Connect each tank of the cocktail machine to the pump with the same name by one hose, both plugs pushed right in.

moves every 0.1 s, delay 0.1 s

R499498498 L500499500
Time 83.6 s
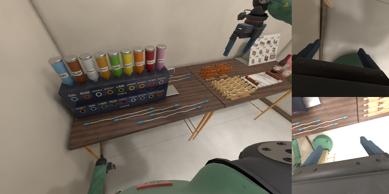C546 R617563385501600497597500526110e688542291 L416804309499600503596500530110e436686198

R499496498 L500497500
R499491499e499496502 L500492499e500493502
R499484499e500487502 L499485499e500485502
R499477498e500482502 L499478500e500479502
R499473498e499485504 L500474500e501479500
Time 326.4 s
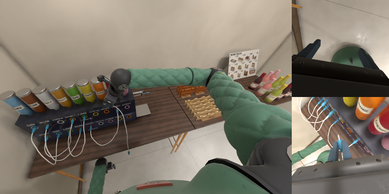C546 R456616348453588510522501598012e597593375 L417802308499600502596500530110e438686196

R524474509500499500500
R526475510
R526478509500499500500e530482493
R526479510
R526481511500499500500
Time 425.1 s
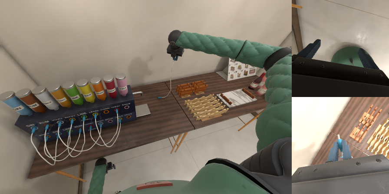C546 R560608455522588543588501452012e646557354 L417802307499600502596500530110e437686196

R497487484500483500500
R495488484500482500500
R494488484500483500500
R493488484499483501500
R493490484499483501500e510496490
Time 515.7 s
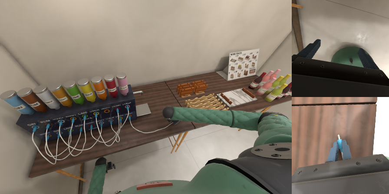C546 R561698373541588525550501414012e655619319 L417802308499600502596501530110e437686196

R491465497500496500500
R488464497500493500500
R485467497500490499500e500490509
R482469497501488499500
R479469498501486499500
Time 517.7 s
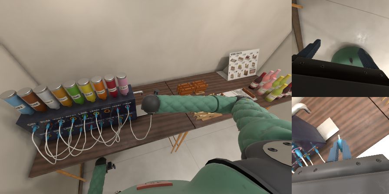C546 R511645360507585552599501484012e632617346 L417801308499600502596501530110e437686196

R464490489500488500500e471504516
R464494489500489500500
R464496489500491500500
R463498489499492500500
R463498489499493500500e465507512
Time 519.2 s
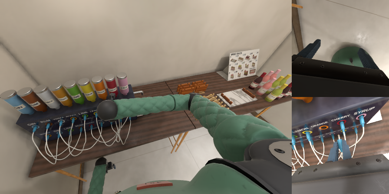C546 R454643346488587547597501523012e577628362 L418801308499600502596500530110e438686196

R472516505
R478518509500498500500
R487518510
R493514508500499501500
R498508504
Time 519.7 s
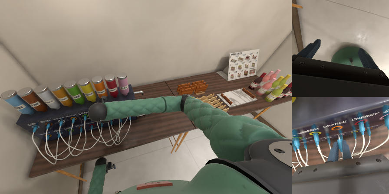C546 R443652350487588546597501526012e567630362 L418802308499600502596500530110e439686196

R500502501
hold
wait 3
R502498499
hold
hold
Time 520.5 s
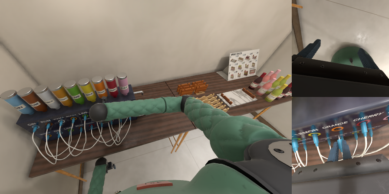C546 R442654351486588546596501526012e568631361 L418802308499600502596500530110e438686196

hold
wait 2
R500498500500500499500
R499497502
R498497503
R499499504e500496503
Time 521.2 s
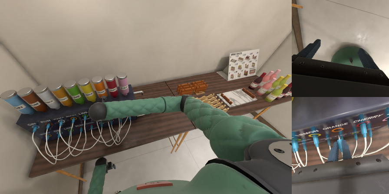C546 R442653352487588546596500526012e567631362 L418802308499600502596500530110e438686196

R499499504
R500498504
R500497503
R500498503
R499499503
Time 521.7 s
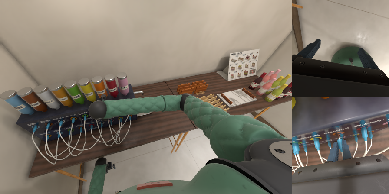C546 R441653354487588546596500526012e567629362 L418801308499600502596500530110e438686196

R499499503
R500498503
R500498503
R499498504
R499498504
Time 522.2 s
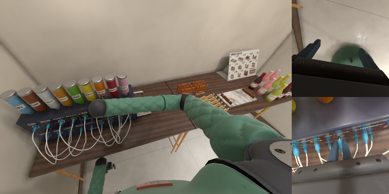C546 R441653356487588545596500526012e567629363 L418801308499600502596500530110e438686196

R499498504
R499498504
R499498504
R499498505
R499498505
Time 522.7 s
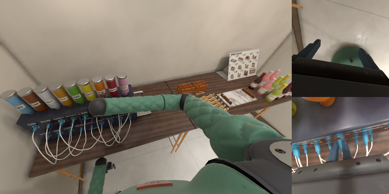C546 R440653358487588545596500527012e567629363 L418801308499600503596500530110e438686196

R499499506
R499499506
R499499505
R499499505
R499499506
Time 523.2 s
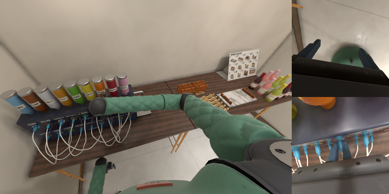C546 R440653359487588545596500527012e567628364 L417801309499600503596500530110e438686197

R499498507
R500499500500500500500
R501499500501500501500
R501499500502500501500
hold
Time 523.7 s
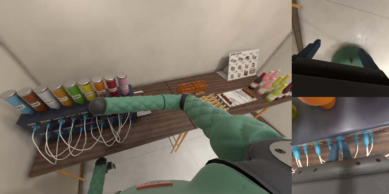C546 R440653358487588545596501527012e567629363 L418802308499600502596500530110e438686196

hold
hold
R501498499
R501498498
R501498498501501500500
hold
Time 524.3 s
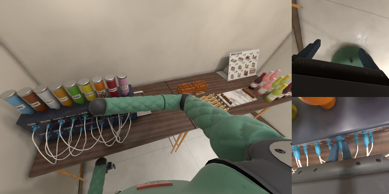C546 R440653358487588545596500527012e567629363 L418801308499600502596500530110e438686196

hold
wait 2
R501498499500500500515
R501498499500500500514
hold
R501498500
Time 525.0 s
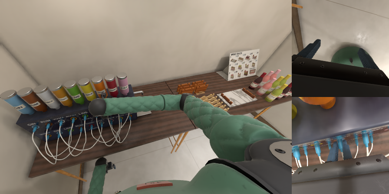C546 R440653358487588546597500526024e567629363 L418801308499600502596500530110e438686196

hold
hold
hold
hold
hold
R502488493
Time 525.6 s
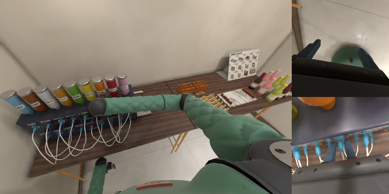C546 R440653358488588546597500526026e567629363 L418801308499600502596500530110e438686196

R504478488
R504472484e494493505
R506473483501501500508
R514478486501503500500
R525484491502505501516
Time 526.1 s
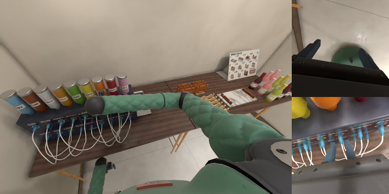C546 R442642352488587547597500525032e565627364 L418801308499600502596500530110e438686196

R538488497502506501500e529494502
R547490501502506501508e541474512
R550492505502506500500e546458519
R548493507502507500507e546465511
R544495509501507500500
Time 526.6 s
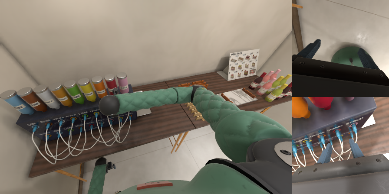C546 R463637352492585551599501514057e580617368 L418801308499600502596500530110e438686196

R539496510500507500508
R538496511499507500500e538493494
R537495512499507500508
R539495513500508499500
R540495513500508499507e540489488
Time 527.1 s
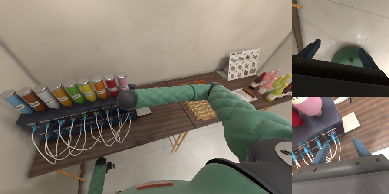C546 R484635358498586552600502501073e602611366 L417801308499600502596500530110e438686196

R538497513500507500500
R538498513500507500506
R538497513499507500500e539488486
R537495512499506500505
R537496512500506500500
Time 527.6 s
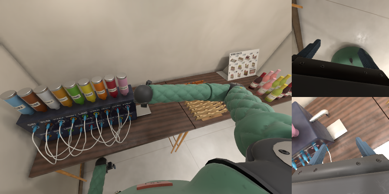C546 R504634366505586551599502488091e622606359 L417802308499600502596501530110e438686196

R537498512500505499504e537484483
R538498512499505499500
R539497513499505500504
R539497513499505500500
R539497514499505500505
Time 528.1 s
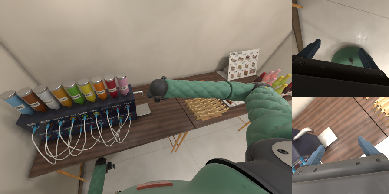C546 R524633373509587549598501479099e642597348 L417801308499600502596500530110e437686196

R538497515500505500500e533478478
R538497515500505500504
R537498514499505500500
R536499513499505500500
R528498510
